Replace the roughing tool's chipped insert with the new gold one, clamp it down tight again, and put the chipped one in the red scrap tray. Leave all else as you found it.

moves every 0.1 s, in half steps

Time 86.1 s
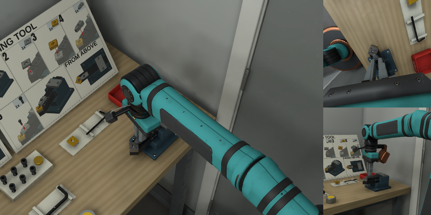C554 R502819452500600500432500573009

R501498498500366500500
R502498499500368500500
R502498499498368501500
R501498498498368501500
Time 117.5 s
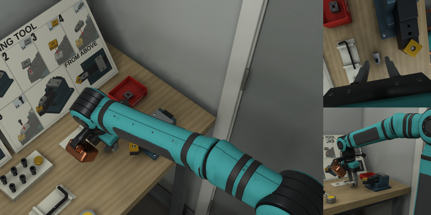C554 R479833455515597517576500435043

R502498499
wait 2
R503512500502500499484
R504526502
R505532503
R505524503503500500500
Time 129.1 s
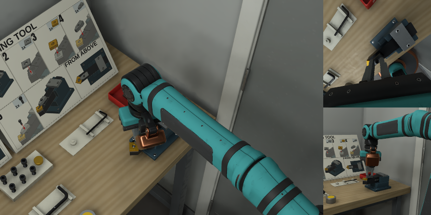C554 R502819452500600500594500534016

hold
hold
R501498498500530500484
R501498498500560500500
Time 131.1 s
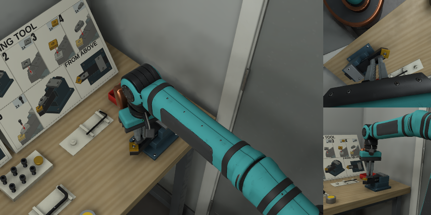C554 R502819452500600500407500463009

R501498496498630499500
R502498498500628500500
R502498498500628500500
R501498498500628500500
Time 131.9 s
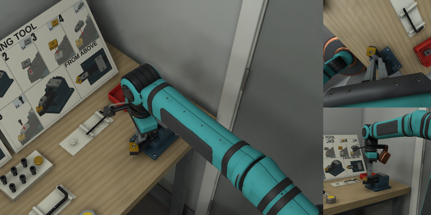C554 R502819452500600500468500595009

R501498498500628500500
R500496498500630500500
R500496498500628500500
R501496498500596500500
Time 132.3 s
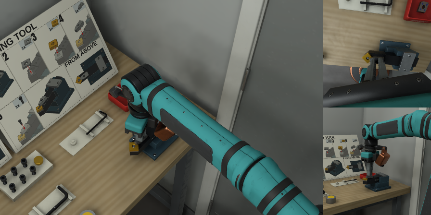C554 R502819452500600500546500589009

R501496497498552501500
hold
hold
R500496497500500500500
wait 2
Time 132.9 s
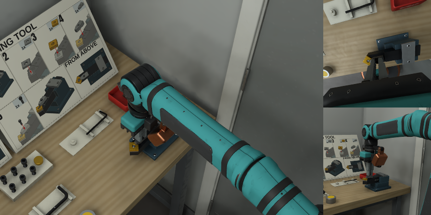C554 R502819452500600500565500576009

R502496499500472500514
R502496499500440500507
R502496499500406500500
R502498499500388500500
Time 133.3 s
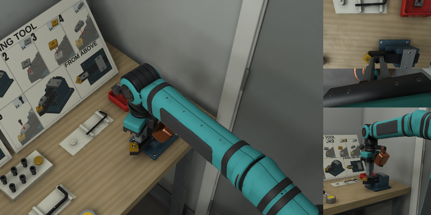C554 R502819452500600500540500592016

R502498499500376500500
R502498498500372502500
R502500498500370502500
R500500498500370500500
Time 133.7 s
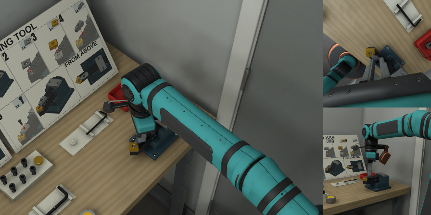C554 R502819452500600500463500593016

R501500498500372500500
R501498498500372500500
R503498500501372501500
R503498501501372502500
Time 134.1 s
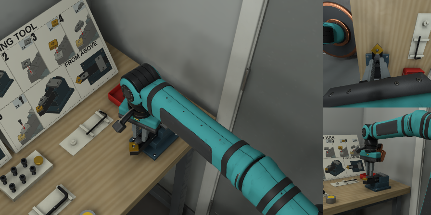C554 R502819452500600500407501537016

R502498499501372502500
R502498498500372500500
R500498498500370500500
R500498498500370500500
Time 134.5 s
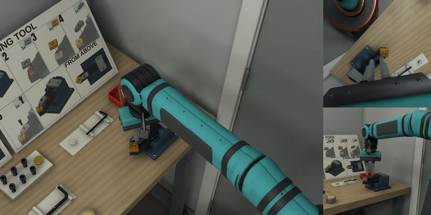C554 R502819452500600500409500459016

R503498499499370502500
R503498500499372502500
R501498499499372501500
R502498499500372500500
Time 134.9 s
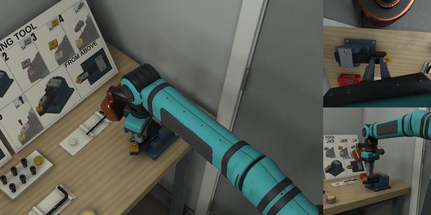C554 R502819452500600500467500405016

R501496497500372500500
R502496498500372502500
R500498498500372502500
R502500501500372500500
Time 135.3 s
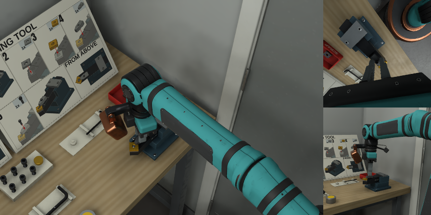C554 R502819452500600500546500411016

R502500501500370500500
R501498498500370500500
R502498499500372500500
R501498497500372500500
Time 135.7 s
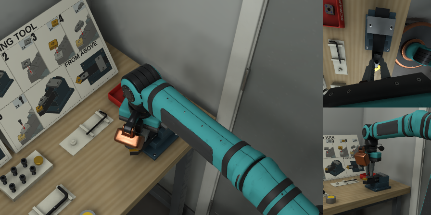C554 R502819452500600500596500472016

R502498499500372500500
R502498500500402500500
R502498500500448500500
R501498498
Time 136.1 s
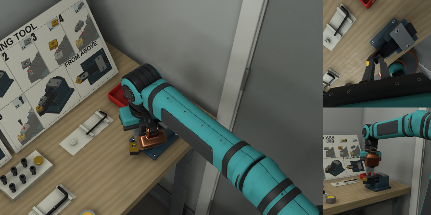C554 R502819452500600500594500534016

hold
R501498498500500500500
hold
hold
R501498498500528500484
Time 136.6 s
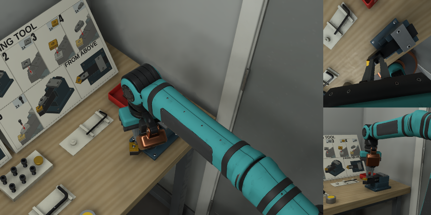C554 R502819452500600500594500535016

R501498498500560500500
R501498498500594500500
R502500498500614500500
R502500498500624500500
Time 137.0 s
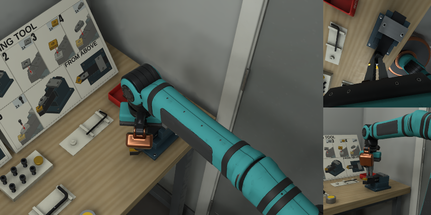C554 R502819452500600500599500486008

R502500498500628500500
R502498499500628500500
R502498499500628500500
R501498499500628500500
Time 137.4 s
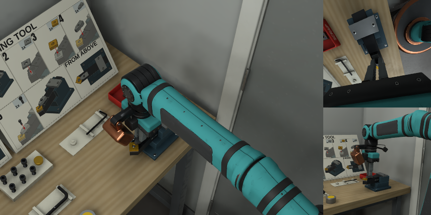C554 R502819452500600500559500419008

R504498498500628500500
R503498497500630500500
R502498498500630500500
R502498498500628498500
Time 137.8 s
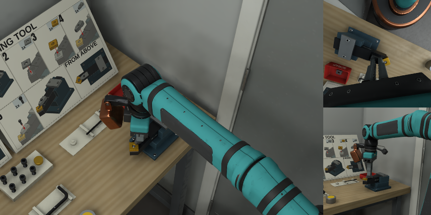C554 R502819452500600500481500402008

R502498498500628498500
R502498499500628500500
R502498499500628500500
R501498499500628500500
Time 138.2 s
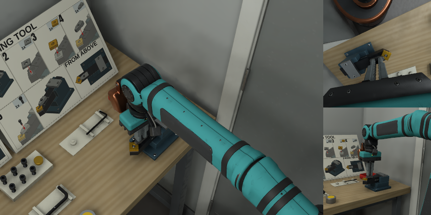C554 R502819452500600500416500445008

R501498498500628500500
R501498498501630498500
R500498498500630498500
R502498498500628500500
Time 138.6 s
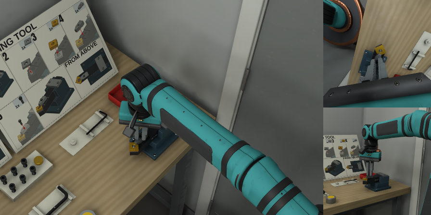C554 R502819452500600500403500523008

R501498498500628500500
R501498497500628500500
R500498497500628500500
R500498497500628500500
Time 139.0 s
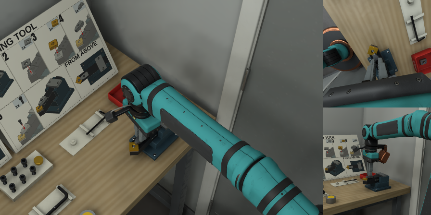C554 R502819452500600500449500586008

R501498498500628500500
R501498498500630500500
R500498498500630500500
R500496498500628500500
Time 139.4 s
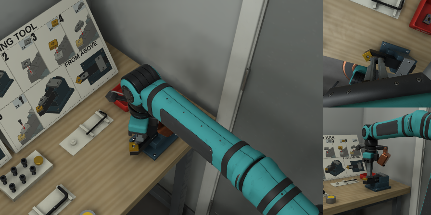C554 R502819452500600500528500596008

R499496498500596500500
R500496500500552500500
hold
hold
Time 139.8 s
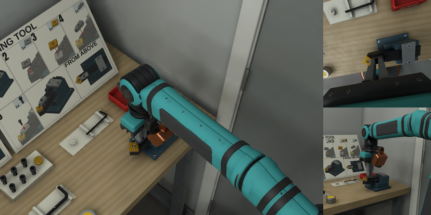C554 R502819452501600500565500576008

hold
R502496499501472502514
R502496499500440503508
R500496497498406501500
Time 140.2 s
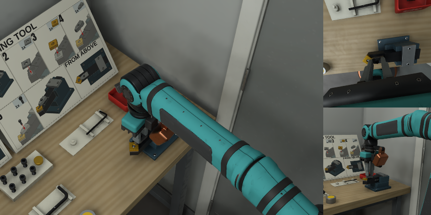C554 R502819452500600500553500585016

R502498499500386500500
R500498500500374500500
R502500500500372500500
R502498500500372500500
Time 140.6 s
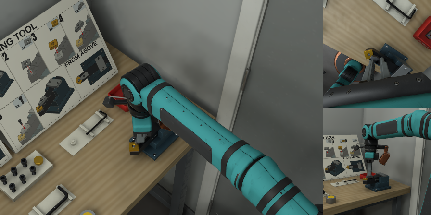C554 R502819452500600499482501598016

R502498498500372500500
R501498498501370503500
R501498498502370501500
R501498499501370501500
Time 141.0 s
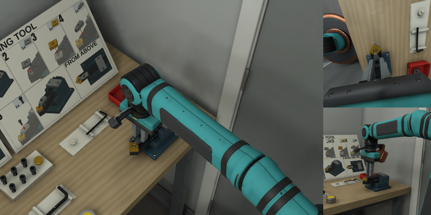C554 R502819452500600500416500554016

R502498499500372500500
R501498497500372500500
R502498498500372500500
R502498498500372500500
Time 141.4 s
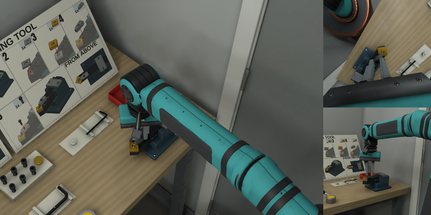C554 R502819452500600500403500477016

R502498499500372500500
R503498499499372502500
R501498498499370502500
R501498499499370501500
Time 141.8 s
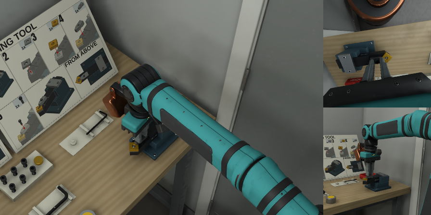C554 R502819452500600500449500414016

R502498499500370500500
R502498499500372500500
R502498498500372500500
R502498498500372500500
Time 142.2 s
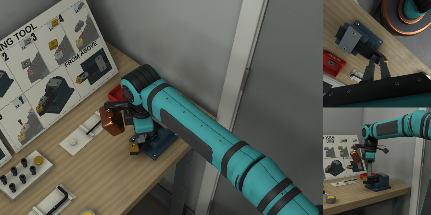C554 R502819452500600500528500404016

R501498498500372500500
R501498498500372500500
R500498500500372500500
R500498500500370500500
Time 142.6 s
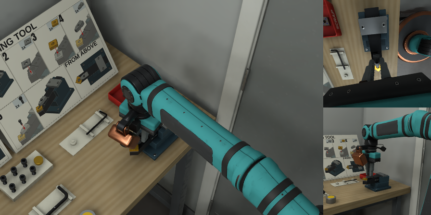C554 R502819452500600500589500454016

R502498499500370500500
R502498499499372498500
R502498498500404498500
R500498498498448500500
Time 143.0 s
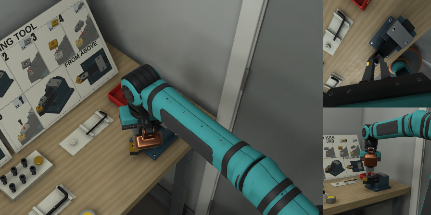C554 R502819452500600500596500528016

R501498498
R503498499500498500500
hold
hold
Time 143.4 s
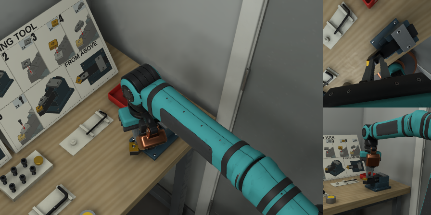C554 R502819452500600500594500535016

R501498498500528500484
R501500498500560500500
R501500498500594500500
R500500500500614500500
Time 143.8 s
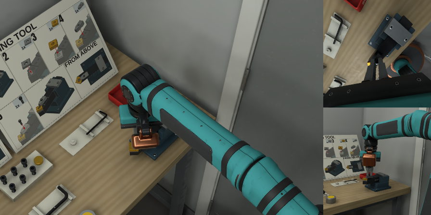C554 R502819452500600500600500505009

R500500500500624500500
R500500500500628500500
R502500499501628502500
R502498499501630502500
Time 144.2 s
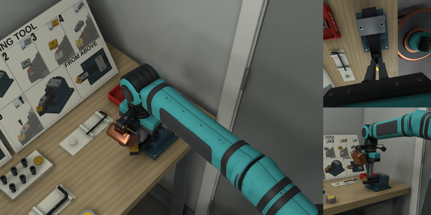C554 R502819452500600499574499433009

R501498499501630501500
R501498498501628498500
R503498499501628498500
R502498498502628500500
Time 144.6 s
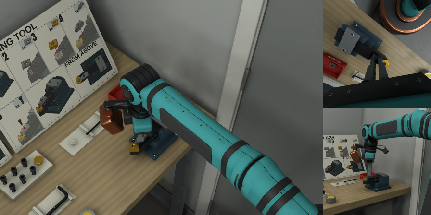C554 R502819452500600500502500400009

R502498498502630500500
R502498500502628500500
R502498499500628500500
R502498499500628500500
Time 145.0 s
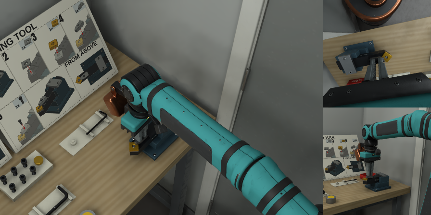C554 R502819452500600500429500429009

R501498499500630500500
R503498499500630500500
R503498499500628500500
R502498498500628500500
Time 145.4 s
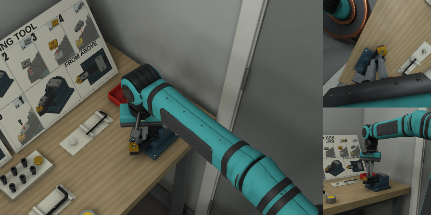C554 R502819452500600500400500503009

R502498498500628500500
R502498498500628500500
R501498497500628500500
R500498497500628500500
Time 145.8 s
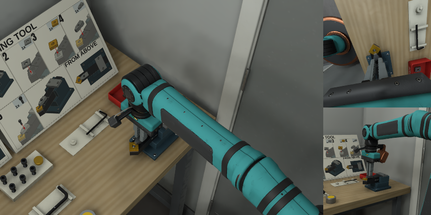C554 R502819452500600500433500574009

R500498497500630500500
R501498498498630499500
R501498498498628499500
R500498498500628500500
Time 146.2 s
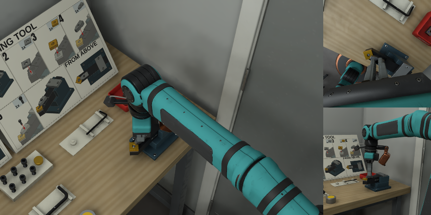C554 R502819452500600500507500600009

R500498498500628500500
R499498498500596500500
R499498498500552500500
hold
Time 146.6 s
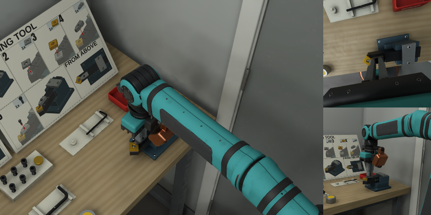C554 R502819452501600500564500577009

hold
hold
R500496500500472503515
R500496500500440503507
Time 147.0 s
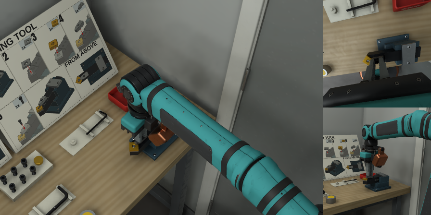C554 R502819452500600500558500581021

R500498500500406500500
R502498499500386500500
R502498499500374500500
R502498498500372500500
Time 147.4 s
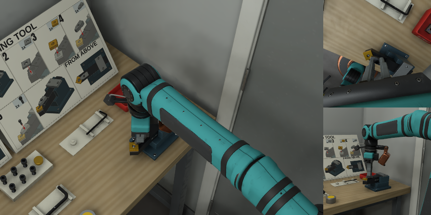C554 R502819452500600500491500600016

R502498498500372500500
R501498496500372500500
R501498498500372500500
R501498498502372501500
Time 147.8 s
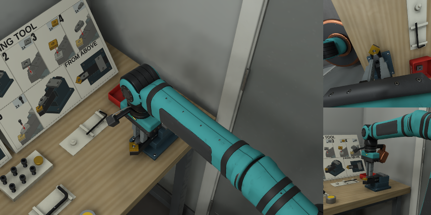C554 R502819452501600500422501563016

R501498499501372501500
R502498499501370502500
R502498499500370500500
R502498500500372500500
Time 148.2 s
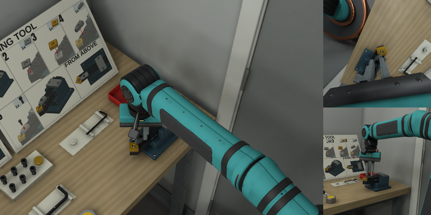C554 R502819452500600500401500487016

R502498498500372500500
R500498498500372500500
R501498498500372500500
R501498498500372500500
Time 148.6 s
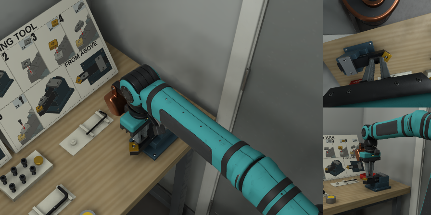C554 R502819452501600500441501419016

R501498499499372501500
R502498499498372501500
R502498499498372501500
R502498500500370500500
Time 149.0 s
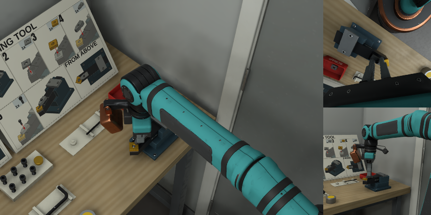C554 R502819452500600500517500401016

R502498500500370500500
R502498499500372500500
R501498498500372500500
R501498498500372500500
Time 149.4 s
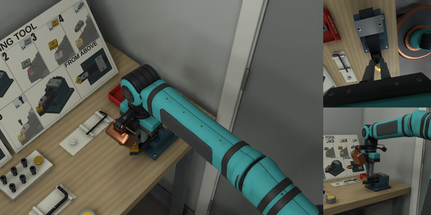C554 R502819452500600500583500445016

R502498499500372500500
R502498499500372500500
R502498499500372500500
R502498498500404500500
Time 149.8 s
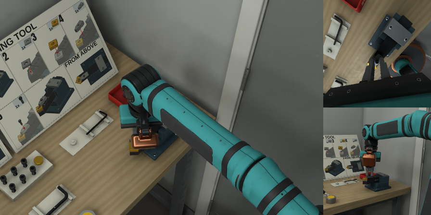C554 R502819452500600500598500521016

R500498498500448500500
R501498498
hold
R503498499501500498500
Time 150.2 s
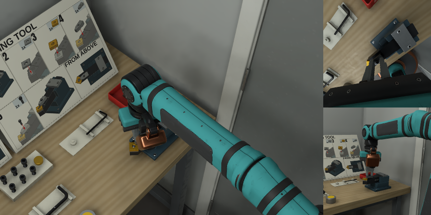C554 R502819452500600500594500534016

hold
R501498498500500500500
hold
hold
R502498501500528500484
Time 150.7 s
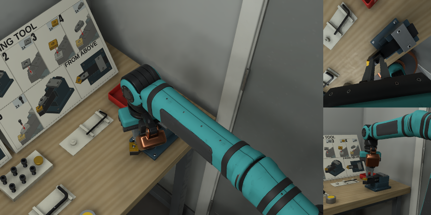C554 R502819452500600500594500534012

R502498501500560500500
R500498500500594500500
R500498500500614500500
R502498500500624500500
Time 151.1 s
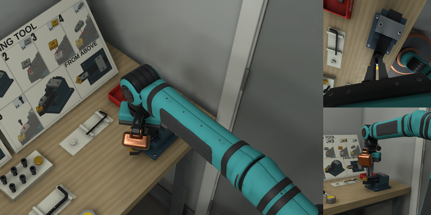C554 R502819452500600500597500476008

R502498500500628500500
R502498499500630500500
R502498499501630502500
R501498499503628500500
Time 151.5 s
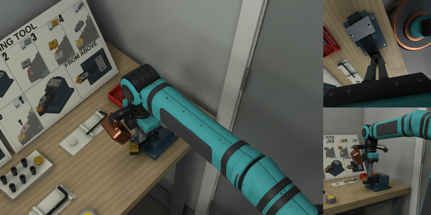C554 R502819452500600499550500413008

R501498498503628500500
R503498499500628500500
R502498498500628500500
R502498498500628500500
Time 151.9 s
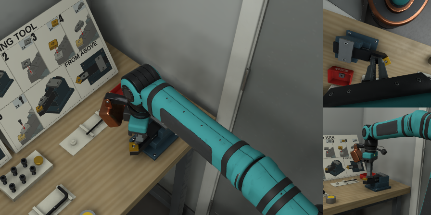C554 R502819452500600500472500404008

R502498498500628500500
R502496499500628500500
R502496499500628500500
R501496499501630499500
